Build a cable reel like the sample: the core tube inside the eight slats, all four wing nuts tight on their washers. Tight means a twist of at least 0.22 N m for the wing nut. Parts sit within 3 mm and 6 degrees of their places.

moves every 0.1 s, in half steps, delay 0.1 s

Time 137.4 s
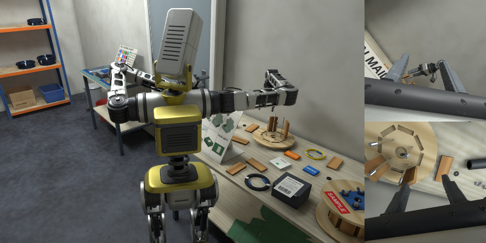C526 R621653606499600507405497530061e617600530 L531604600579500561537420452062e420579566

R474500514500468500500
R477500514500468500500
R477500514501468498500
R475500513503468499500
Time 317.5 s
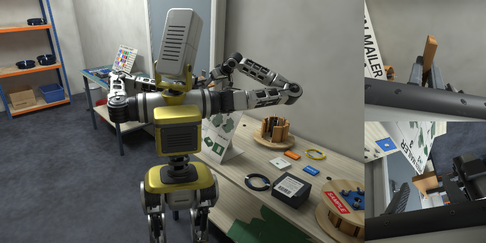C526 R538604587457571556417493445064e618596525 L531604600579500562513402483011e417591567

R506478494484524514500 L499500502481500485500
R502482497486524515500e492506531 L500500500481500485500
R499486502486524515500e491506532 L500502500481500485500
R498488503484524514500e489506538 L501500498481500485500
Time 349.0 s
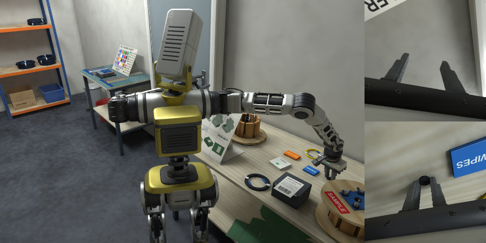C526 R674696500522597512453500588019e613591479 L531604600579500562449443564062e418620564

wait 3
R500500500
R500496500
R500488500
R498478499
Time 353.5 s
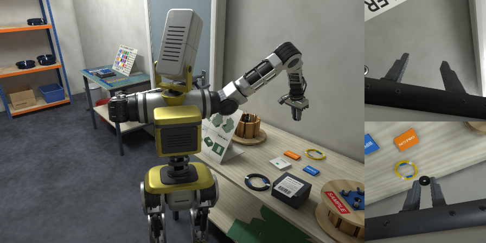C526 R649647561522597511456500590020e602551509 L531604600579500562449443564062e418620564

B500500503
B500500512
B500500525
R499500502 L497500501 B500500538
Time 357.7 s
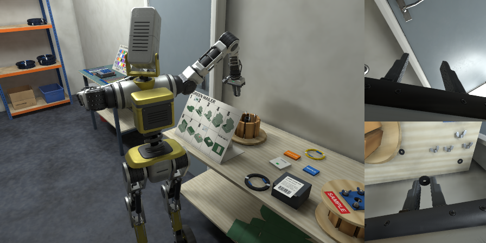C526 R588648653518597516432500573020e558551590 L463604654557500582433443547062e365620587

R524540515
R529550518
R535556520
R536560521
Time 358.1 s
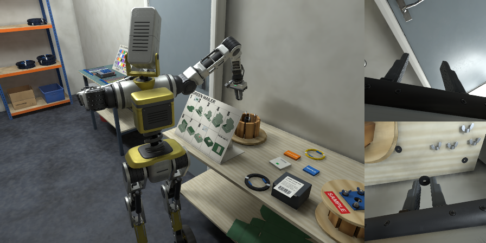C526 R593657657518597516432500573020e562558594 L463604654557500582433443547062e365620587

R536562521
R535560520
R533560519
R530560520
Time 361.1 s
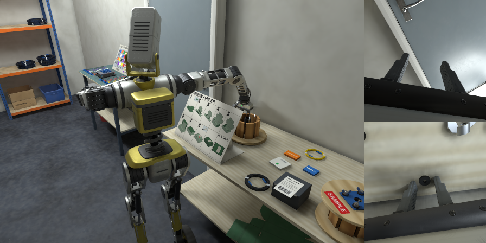C526 R608695666517597517431499573034e570599607 L463604654557500582433443547062e365620587

hold
hold
R498494499
R498486499
R498476496500502500500
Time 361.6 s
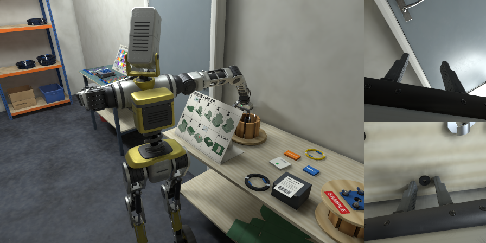C526 R608695666517597517431500573034e570598607 L463604654557500582433443547062e365620587

R496470495500506500500
R494470494500512500500
R494474494499518502500
R494482494499524502500
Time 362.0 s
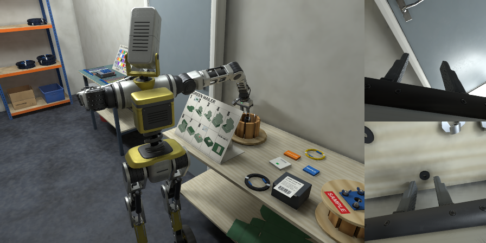C526 R607689665518597516435500576034e570592606 L463604654557500582433443547062e365620587

R494490491500528500500
R492494490500532500500
R494494491501532503500
R494494491501532503500
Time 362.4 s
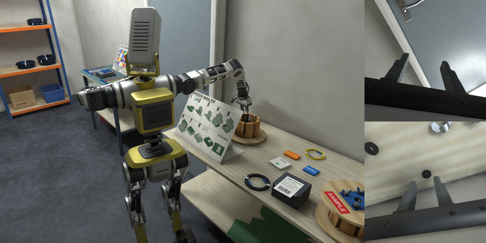C526 R606686664521597512452499588034e570589606 L463604654557500582433443547062e365620587

R495492490500532500500
R493492488500532500500
R493494488499532502500
R493496488499532502500
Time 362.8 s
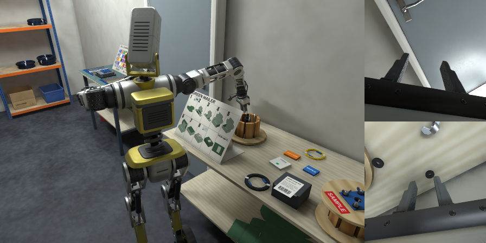C526 R604685661522597507474499597034e569586606 L463604654557500582433443547062e365620587

R493494488499532502500
R493494488500532500500e495490508
R495494490500532500500e493490507
R492494490499532502500e497494505
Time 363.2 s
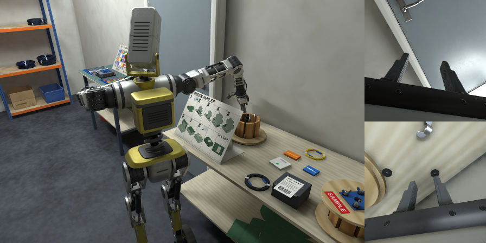C526 R603684659522598501498499600034e569585607 L463604654557500582433443547062e365620587

R492494490499532502503
R492494490500532500500
R492496490500532500495
R494494491499532502500
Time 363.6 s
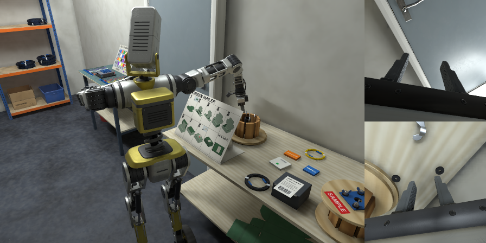C526 R601683657521598496522499598037e568583607 L463604654557500582433443547062e365620587

R495494490499532502500
R496498488500532500500
R499500487500532500500
R500502486500532500500
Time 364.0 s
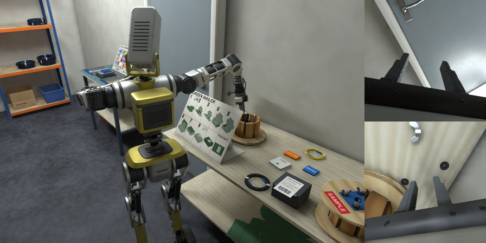C526 R600682655519598491545500589032e568583608 L463604654557500582433443547062e365620587

R500506486500532500500
R501506484498532499500
R501508484497532501500
R501508484500532500500
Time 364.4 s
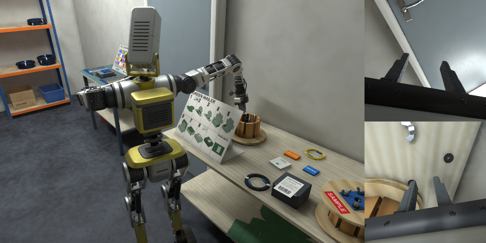C526 R600682651517598486565500576032e568583608 L463604654557500582433443547062e365620587

R501508484500532500500
R501506484498532499500
R501508484498532499500
R500508486500532500500
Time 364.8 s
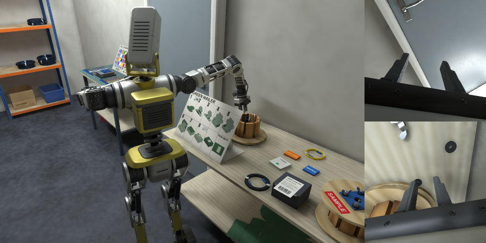C526 R600684648513597482581500558032e568585608 L463604654557500582433443547062e365620587

R501508484500532500500
R501506484498532499500
R501506487498532499500
R501506487498532499500
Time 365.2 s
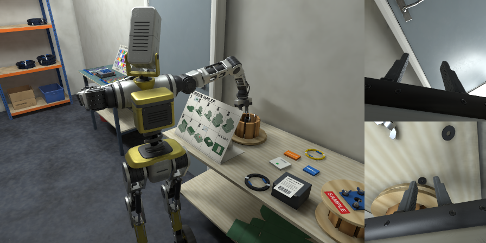C526 R601686645508597479593500537032e568586608 L463604654557500582433443547062e365620587

R501508487500532500500
R501508487500532500500
R500506486500532500500
R500506486498530499500
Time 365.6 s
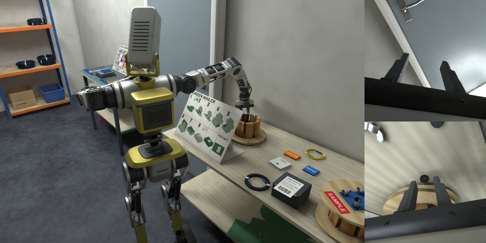C526 R601687642503597477599500514032e568588608 L463604654557500582433443547062e365620587

R500504488498524499500
R500504493500516500500
R499502494500510500500
R499502497500506500500
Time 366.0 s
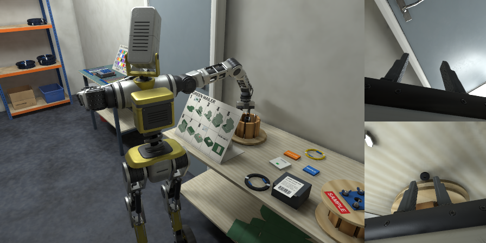C526 R601688639499597476600500496032e569588608 L463604654557500582433443547062e365620587

hold
R500500500
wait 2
R500502500
R500508500
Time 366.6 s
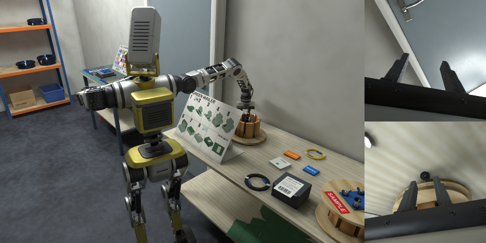C526 R601688639499597476600500493032e569588608 L463604654557500582433443547062e365620587

R499514497
R500520496499500502503
R500522493
R500522493500500500496
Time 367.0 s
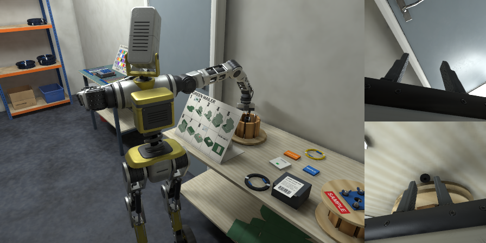C526 R601692638498597476600501493035e569591608 L463604654557500582433443547062e365620587

R499516494
R499512494
R500506496500500500505
R500506496
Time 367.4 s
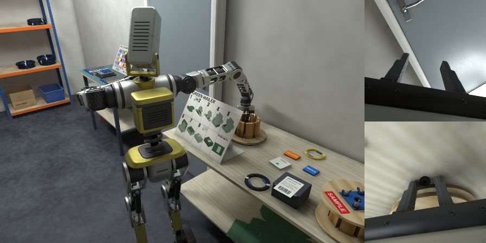C526 R600695637498597476600500493035e569593608 L463604654557500582433443547062e365620587

R499504497500500500514
hold
R498502499500500500493
hold
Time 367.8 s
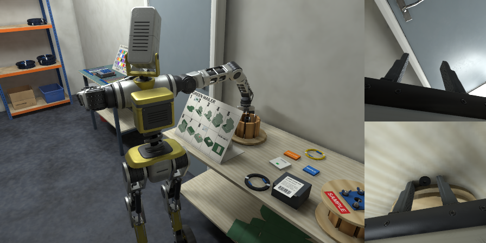C526 R600695637498597476600500493044e569593608 L463604654557500582433443547062e365620587

hold
hold
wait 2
R499500497500500500470
hold
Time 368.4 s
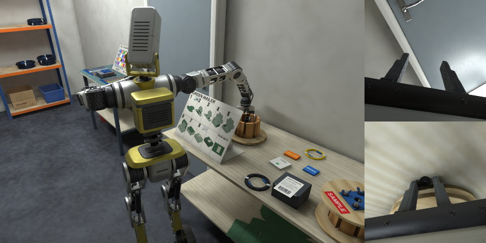C526 R600696637498597476600500493028e569593608 L463604654557500582433443547062e365620587

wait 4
R501498498
R500492500
R499482502
R501474503
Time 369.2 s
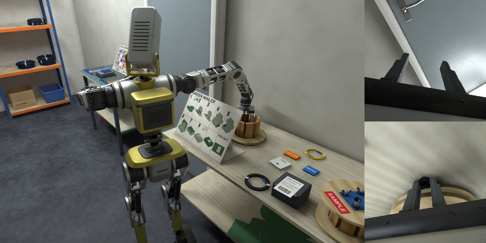C526 R600694637498597476600500493020e569592608 L463604654557500582433443547062e365620587

R501474506
R503476507
R501482506
R501486503
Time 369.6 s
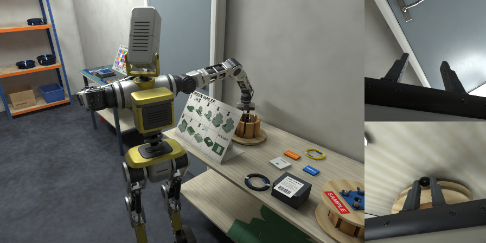C526 R601689638498597476600500493020e569588608 L463604654557500582433443547062e365620587

hold
hold
hold
hold
R501500503500494500500
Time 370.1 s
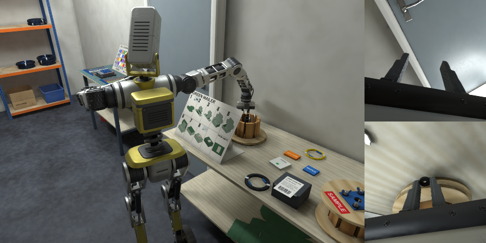C526 R601688638498597476600500493020e568587608 L463604654557500582433443547062e365620587

R500500504500490500500
R499500509500482500500
R497498512500474500500
R497496515500468500500
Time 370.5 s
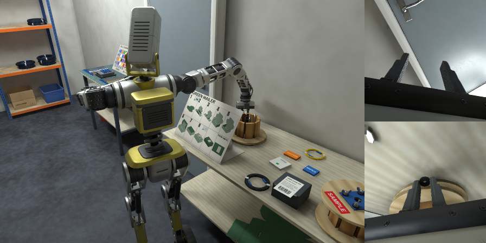C526 R600688639501597476600500503020e568587608 L463604654557500582433443547062e365620587

R498496518500464500500e496496507
R499496521500462500500
R500496519500462500500
R497496519502462501500
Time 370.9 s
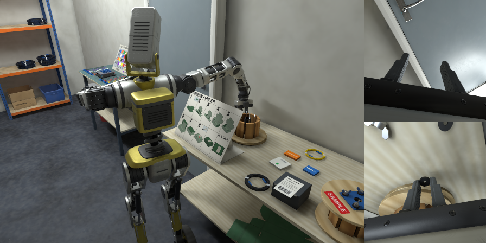C526 R600687643507597477595500530020e568587609 L463604654557500582433443547062e365620587

R497496519502462501500
R499496521502462501500
R499496521501462498500
R499496521501462498500
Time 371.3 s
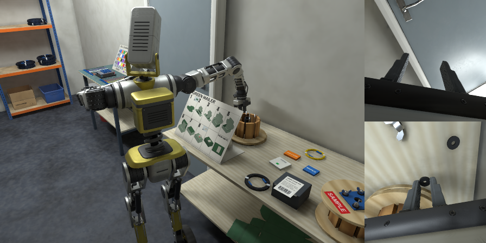C526 R600686647513597481583500556020e568586609 L463604654557500582433443547062e365620587

R499494521500462500500
R500494522502462501500
R499496521500462500500
R500498519500462500500
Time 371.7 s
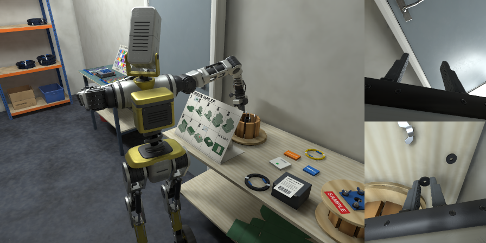C526 R600685652518597486564500577020e568586609 L463604654557500582433443547062e365620587

R500502519500462500500
R499504521500462500500
R499506523500462500500
R502506523500462500500
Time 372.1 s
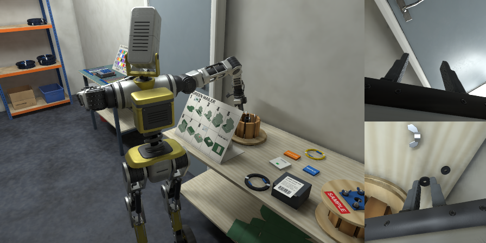C526 R599685656521597491540500592020e568586609 L463604654557500582433443547062e365620587

R503506521501462498500
R502506523501462498500
R501508524500462500500
R501510524500462500500
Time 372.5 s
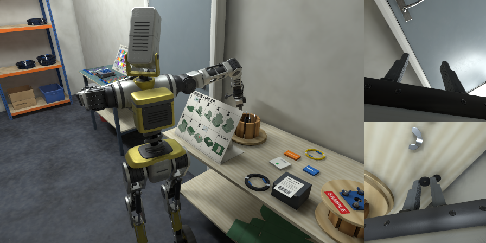C526 R600687661524597497512500599020e568589608 L463604654557500582433443547062e365620587

R502510523500462500500
R500510522501462498500
R499510523501462498500
R499508523500462500500
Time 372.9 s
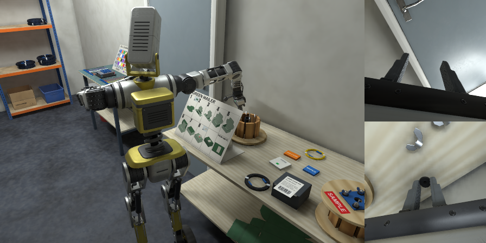C526 R600689666524597504483500599020e569592608 L463604654557500582433443547062e365620587

R502508523500462500500
R502506523500462500500
R500506522500462500500
R499506521501466498500
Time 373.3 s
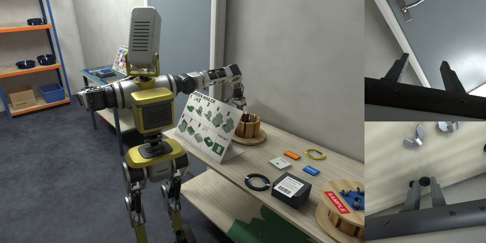C526 R600691671521597511456500590020e569596608 L463604654557500582433443547062e365620587

R499506516501470498500
R500504512500478500500
R500502507500488500500
R501502503500494500500
